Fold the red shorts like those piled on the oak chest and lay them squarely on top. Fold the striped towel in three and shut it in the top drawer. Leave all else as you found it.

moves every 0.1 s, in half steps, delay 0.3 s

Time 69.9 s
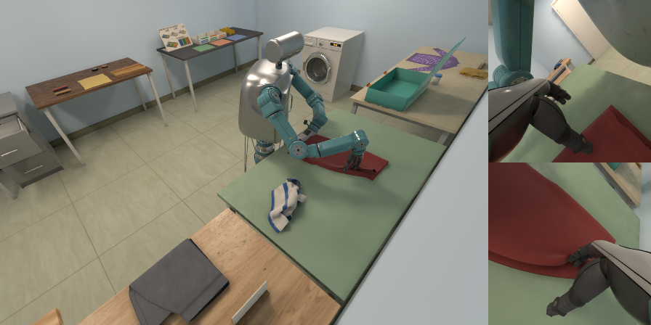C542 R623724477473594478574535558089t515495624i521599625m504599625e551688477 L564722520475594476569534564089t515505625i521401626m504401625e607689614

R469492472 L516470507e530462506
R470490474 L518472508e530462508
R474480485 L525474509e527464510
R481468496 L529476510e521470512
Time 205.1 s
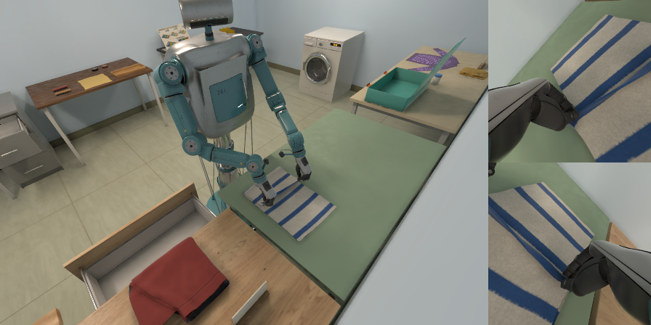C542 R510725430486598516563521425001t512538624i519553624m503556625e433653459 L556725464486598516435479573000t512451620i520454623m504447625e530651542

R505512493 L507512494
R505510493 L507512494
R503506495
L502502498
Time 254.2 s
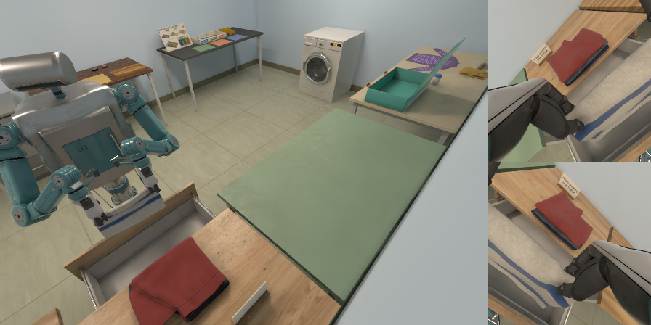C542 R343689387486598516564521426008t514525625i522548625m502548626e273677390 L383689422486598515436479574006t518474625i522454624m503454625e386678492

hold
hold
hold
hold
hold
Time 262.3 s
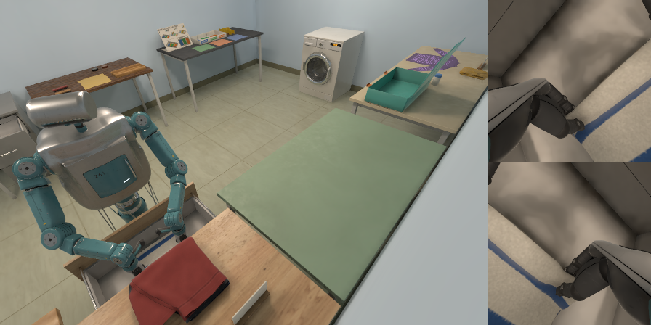C542 R358781369471590533561544434008t514524626i522547625m502547625e287708382 L398781406471590533440456566005t518474625i522454624m503454625e392710477

R500500500500500502500 L500500500
R502504498 L502504498
R503506497 L503506495500500502500
R505508495 L503508495
R505510495500500502500 L505508495
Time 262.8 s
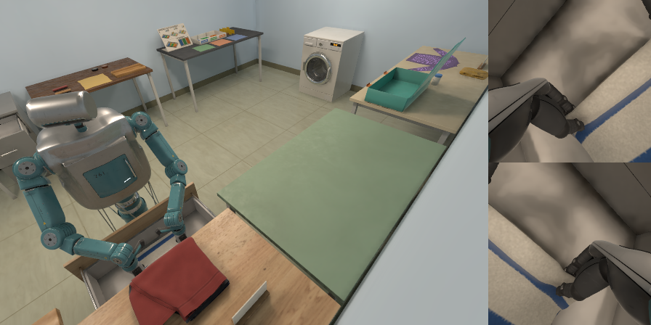C542 R358781369470590533561544434008t514524626i522547625m502547625e287708382 L398781405471590533439456567005t518474625i522454624m503454625e392710477

R505510495 L505508495
R505508495 L505508495
R505508495502500502500 L505508495
R505510495 L505508495500500502500
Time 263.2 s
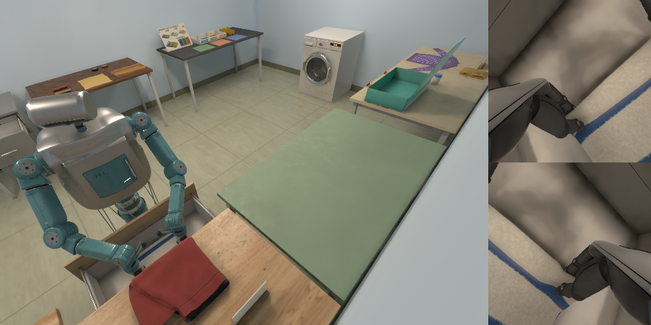C542 R359783368470590533560545434008t514524626i522547625m502547625e290707383 L399783404470590533440456567005t518474625i522454624m503454625e391709475

R505510495 L505508495
R505508495 L505508495
R503504495
R502502498
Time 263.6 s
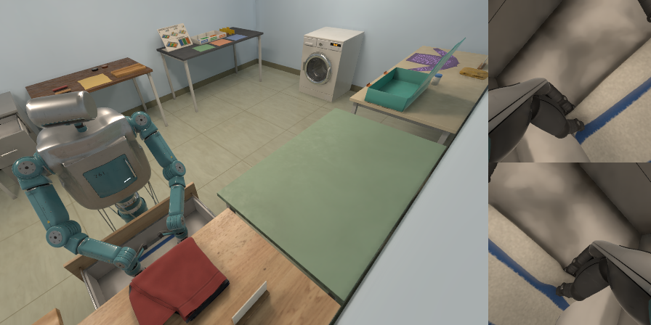C542 R360785367469589534560546434008t514524626i522547625m502547625e293707384 L400785403469589533440455566005t518474625i522454624m503454625e390708472

hold
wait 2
R498496500 L498498500500498498500
R496494501498500498500t503527492i499494497m502501498 Lt499476493i498505497m501498499
R498492500495500495500t501499500i500523504m499524503 L498496500497500497500t497504500i501474504m499475503
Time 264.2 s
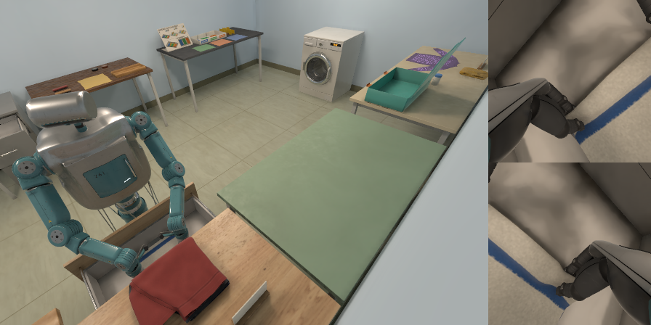C542 R360786367469589533560545434008t514524626i522547625m502547625e294706384 L400785403470589533440455566005t518474625i522454624m503454625e390708472

R498494500494500493500t501477499i501540502m501541502 L498494500495500495500t497526500i502455502m501458503
R500494500492500494500t501470499i500540500m501538500 L500494500492500494500t498531499i500460500m501462500
R500494500493500495500t500473498i498526498 L500494500492500494500t499527499m503477498
R500494502492500494500t500489498i498514497m501513497 L500494502492500494500t500511498i498489497m501487497
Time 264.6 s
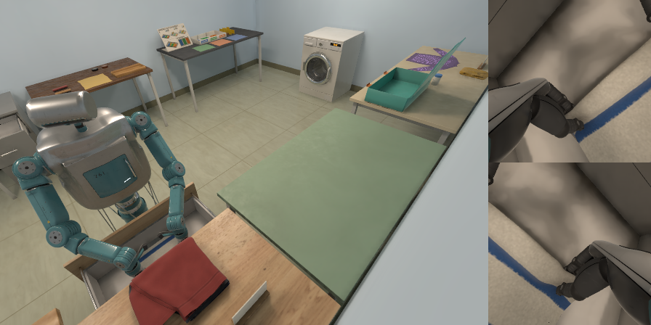C542 R360784367472591531561542433019t515526626i522559627m502561627e290708383 L400785403471591531439458567018t517473625i522440627m502440627e390709474

R498492502492500492500 L500492502492500492500i499495499
R498492500492500492500i500503499 L498492502492500492500
R498492500492500494500m500501500 L496492501492500494500t500499500i500499500
R498492500495500495500 L498492500495500495500
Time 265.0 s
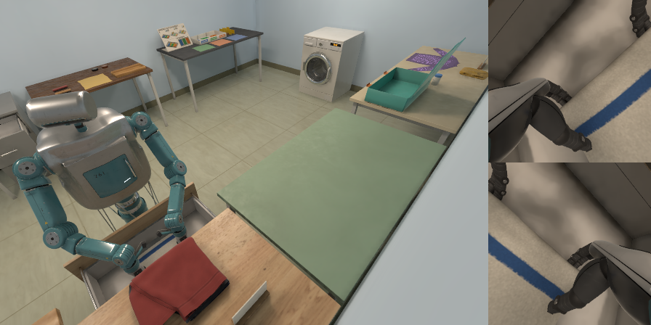C542 R360783367476594526563535431082t515497624i521594626m504594626e286709383 L400783403476594526437465569082t515503624i521406626m504406626e391711479

R498492502495500495500 L500492502495500495500
R498494502495500495500e488500492 L500492502495500495500
R498494500495500497500 L498492500495500497500
R500492500497500497500 L498494500497500497500e508498506
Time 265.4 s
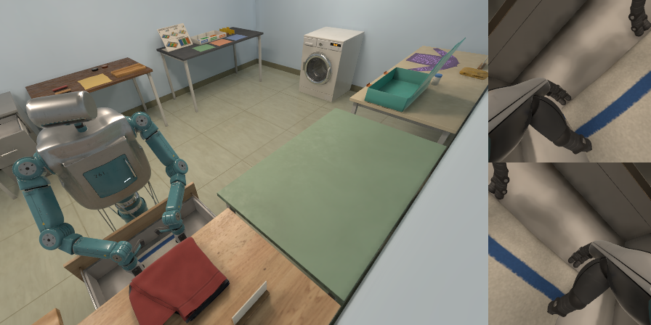C542 R360781366481596521565528429084t515498624i521596625m504596625e282710383 L400782403481596521435471571083t515502624i521404625m504404625e391712482

R500492502497500497500 L500494500497500497500
R498494502497500497500 L500492500495500497500
R498494500495500497500 L498494502495500497500
hold
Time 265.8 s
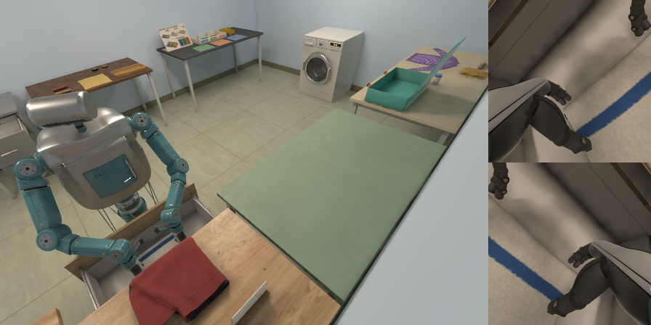C542 R360780367484597518565524428084t515498624i521596625m504596625e280710382 L400780403484597518434476571083t515502624i521404625m504404625e393712484

hold
L500500500
hold
R500496502 L500496500
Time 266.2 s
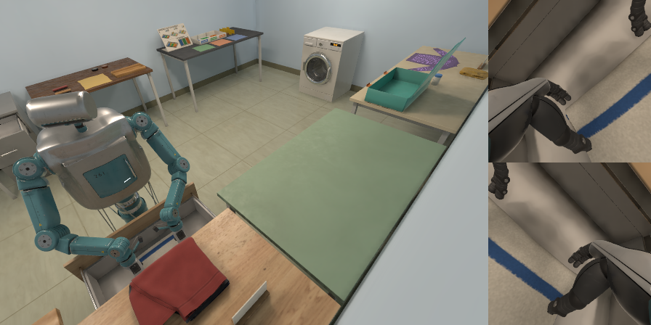C542 R360779367485598515566521428084t515498624i521596625m504596625e279710382 L400779403485598516434479572083t515502624i521404625m504404625e393713486

R497482505500500498500 L497482503500500498500
R493468506 L495466505497500497500
R494460508499500496500 L492460508
R492458510 L492458510498500498500
R489456513498500498500 L489454513
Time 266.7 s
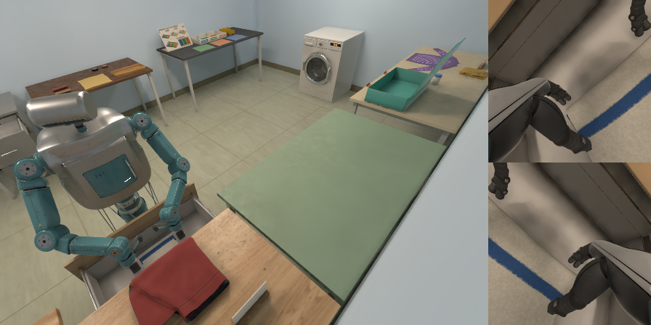C542 R359776367486598515566521428084t515498624i521596625m504596625e277710381 L399776403486598515434480572083t515502624i521404625m504404625e394713487

R485452516498500498500 L483450516500500498500
R484448520498500498500 L482450518497500497500
R482448520498500498500 L484450520
R482448520498500498500 L484450520500500498500
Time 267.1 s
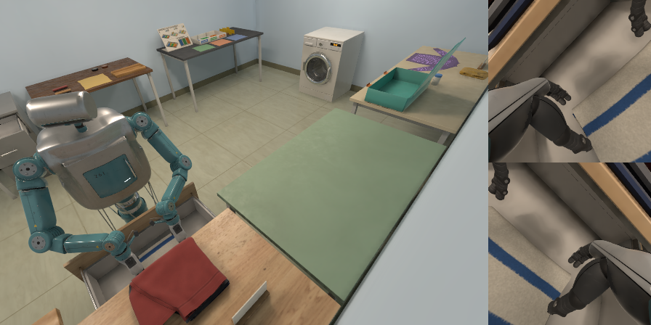C542 R357767370488598514566518427084t515498624i521596625m504596625e273709379 L397767406488598513434482573083t515502624i521404625m504404625e396712491

R482448518498500498500e485490487 L482450518500500498500
R482450520498500498500e489490486 L480450519498500498500
R484454520 L482452518498500498500
R490470512500500500500 L488470511e509492502
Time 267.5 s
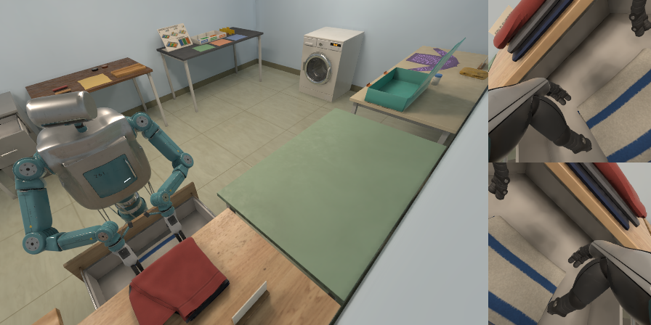C542 R354755374490599511566515427084t515497624i521596625m504596625e269708377 L393756410490599511433485573083t515502624i521404625m504404625e397712494

L497490503
hold
hold
L500498500
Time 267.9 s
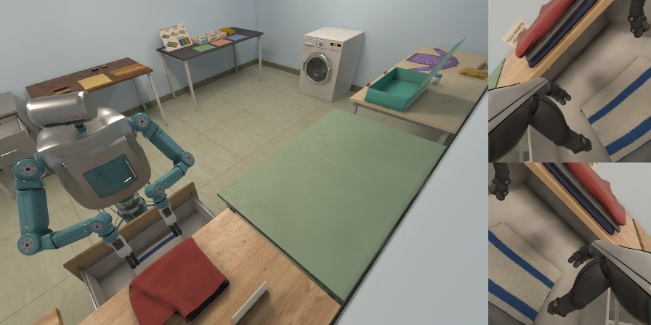C542 R351747377491599510567514427084t515497624i521596625m504596625e267707376 L390748413491599510433487573083t515502624i521404625m504404625e399711496

R502490500e500502510 L502488500e490500502
R502476500500500498500e499496523 L502476500e478492503
R500462502e498482529 L500462502500500498500e470480505
R498454502e500472529 L498452502e470470503
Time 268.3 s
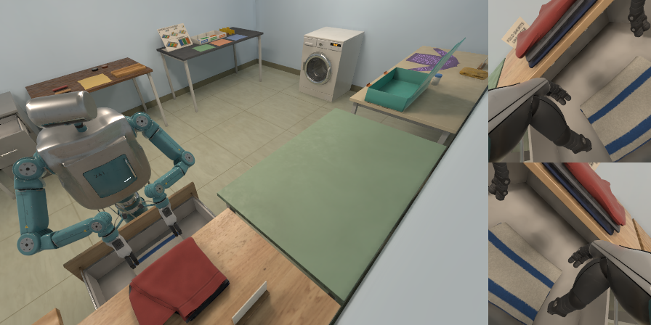C542 R351747377491599511567514427084t515497624i521596625m504596625e268707377 L391747413491599510433486573083t515502624i521404625m504404625e398711496

R500448500e502470528 L500448500e473466500
R500450500e503468524 L500452498e475466499
R500456500e500466520 L500456500e480464500
R500460500e500464518 L500460500e482464502
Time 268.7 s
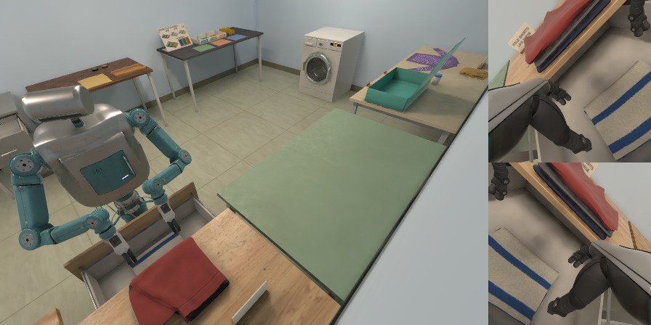C542 R351738377492599510567513427084t515497624i521596625m504596625e268702383 L391738413492599510433487573083t515502624i521404625m504404625e392705496

R500462500e500464518 L500460500e482462502
R500462500e500464518 L500462500e482462502
R500460500e502464518 L500460500e482462502
R500460500e502464518 L500462500e482464502
